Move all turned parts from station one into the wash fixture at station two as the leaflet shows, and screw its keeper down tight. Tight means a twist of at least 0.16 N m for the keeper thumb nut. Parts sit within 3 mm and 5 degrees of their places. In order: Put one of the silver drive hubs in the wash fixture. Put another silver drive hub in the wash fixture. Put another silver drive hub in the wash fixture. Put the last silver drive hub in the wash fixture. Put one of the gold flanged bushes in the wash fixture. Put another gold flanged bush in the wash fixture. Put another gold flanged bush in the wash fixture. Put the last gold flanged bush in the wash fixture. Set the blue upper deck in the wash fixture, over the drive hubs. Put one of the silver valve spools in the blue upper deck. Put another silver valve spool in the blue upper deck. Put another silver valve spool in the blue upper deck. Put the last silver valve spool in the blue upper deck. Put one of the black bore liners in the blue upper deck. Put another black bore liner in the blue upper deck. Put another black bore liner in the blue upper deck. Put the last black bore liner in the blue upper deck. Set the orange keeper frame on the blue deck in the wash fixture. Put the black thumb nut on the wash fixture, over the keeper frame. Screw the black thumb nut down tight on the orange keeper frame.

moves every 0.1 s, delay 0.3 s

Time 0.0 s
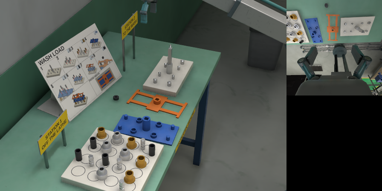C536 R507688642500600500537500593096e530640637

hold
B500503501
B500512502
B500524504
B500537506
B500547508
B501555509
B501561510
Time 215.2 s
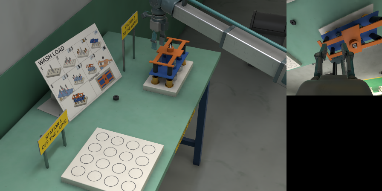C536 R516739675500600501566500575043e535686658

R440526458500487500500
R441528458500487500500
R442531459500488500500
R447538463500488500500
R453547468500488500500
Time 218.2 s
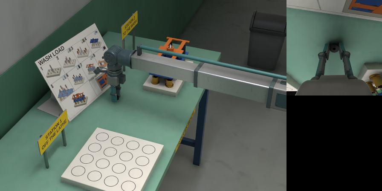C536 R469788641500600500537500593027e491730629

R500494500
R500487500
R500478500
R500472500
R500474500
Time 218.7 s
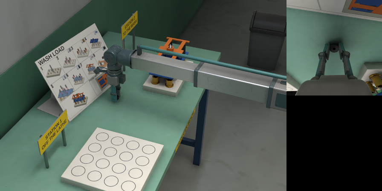C536 R469788641500600500537500593026e491730629

R500479500
R500487500
hold
hold
hold
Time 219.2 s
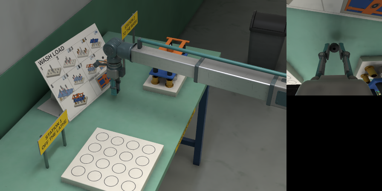C536 R469778641500600500537500593026e491722629

hold
R501491500
R502481501
R505469503
R508462506500498500500
R511462508500493500500
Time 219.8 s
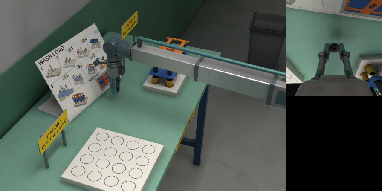C536 R469776641500600500537500593026e491720629

R513467509500486500500
R515473510500480500500
R516476511500477500500
R518479512500475500500
R519481513500475500500
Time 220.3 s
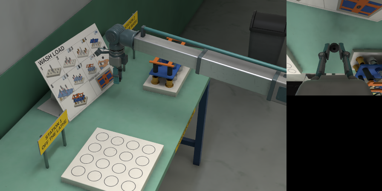C536 R473763643500600500528500596026e494709631

R520482514500474500500
R521484515500474500500
R522486515500474500500
R522488515500474500500
R522489515500474500500
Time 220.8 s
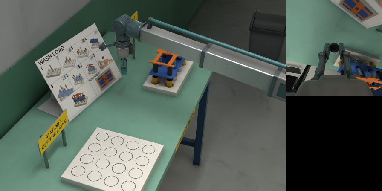C536 R479756648500600500498500600026e501701635

R523489516500475500500
R523489517500475499500
R523489517500475499500
R523490516500474500500
R524490516500474500500
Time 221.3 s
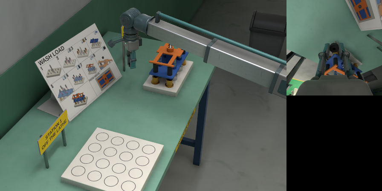C536 R489750655500600500460500592026e509696641

R524490516500474500500
R523490516500474500500
R523490516500474500500
R524490517500474500500
R524490516501475500500
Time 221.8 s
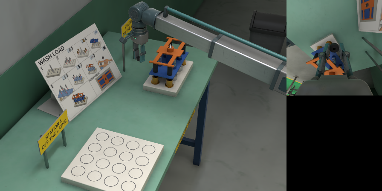C536 R497747661500600500434500575026e517693647

R523490516501475500500
R523490516500475500500
R523489516500474500500
R523490516500474500500
R523490516500474500500
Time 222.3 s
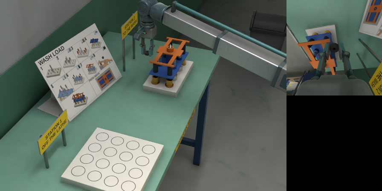C536 R506743667500600500412500547026e526689652

R524490516500474499500
R524490516500474499500
R523490516500474500500
R523490517500474500500
R523490517500474500500
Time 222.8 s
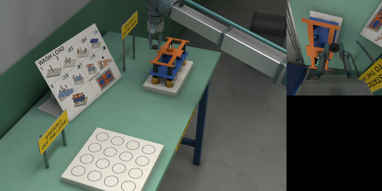C536 R516738674500600500400500510026e534686658

R523491516500474500500
R524492516500475500500
R525495517500476500500
R524501516500480500500
R522508515500485500500
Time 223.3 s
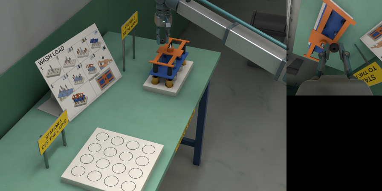C536 R525735681500600500403500475026e542682663

R517513512500491500500
R510515507
R505512503501498500500
hold
hold
